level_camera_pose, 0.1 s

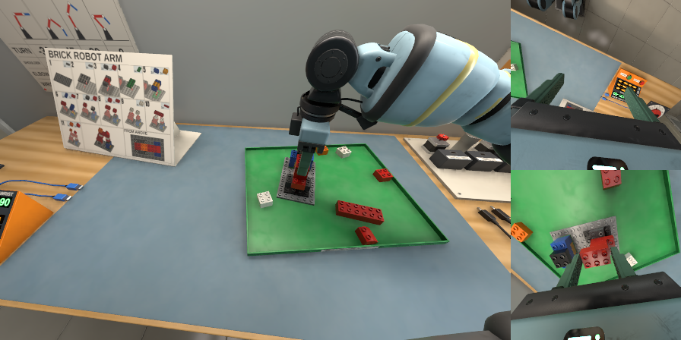R 115 275 302, 0 100 1, -26 1 -97, 53. L -364 49 59, 0 100 0, -100 0 -9, 110. Base. Head -5 45. Camera 368, 0 71 70, 100 0 0
R529569325500600501474501403053 L409512265500600500400500491110 B500500500 E500500

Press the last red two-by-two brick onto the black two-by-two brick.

R529566325500600501474500403053
